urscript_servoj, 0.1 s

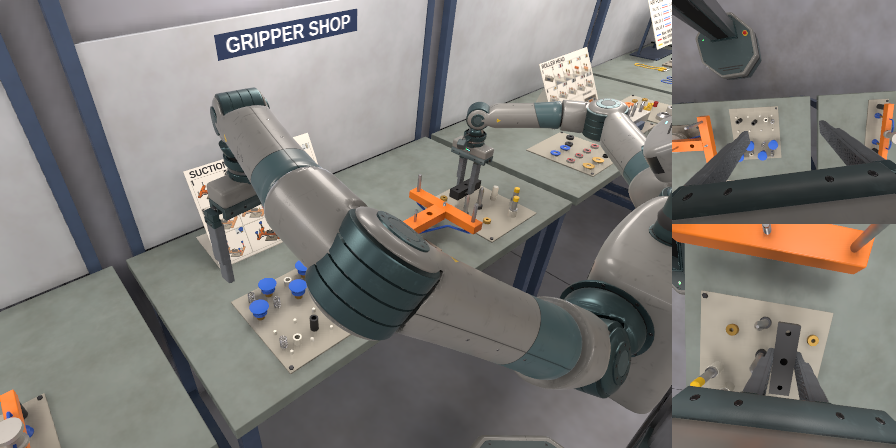R joints 98 53 -104 83 -84 83 -57, 666 -429 70, 0 0 -100, 100 -7 0, 36. L joints -23 132 31 87 128 -92 18, 544 470 376, 0 0 -100, 0 100 0, 128. Torso joints 679. Base. Camera 9 785 887, 59 -55 -59, -69 -73 -2
servoj([1.7103, 0.9236, -1.8170, 1.4451, -1.4725, 1.4415, -0.9966]) # right
rq_move(184) # right
servoj([-0.3972, 2.2968, 0.5365, 1.5265, 2.2271, -1.6134, 0.3128]) # left
rq_move(0) # left
set_torso([0.679])
set_base([0.000, 0.000, 0.0000])

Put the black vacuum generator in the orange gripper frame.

servoj([1.7808, 0.8898, -1.7849, 1.4797, -1.4362, 1.5304, -0.9300]) # right
rq_move(254) # right
servoj([-0.3981, 2.2966, 0.5364, 1.5258, 2.2269, -1.6130, 0.3121]) # left
set_base([0.000, 0.000, -0.0002])
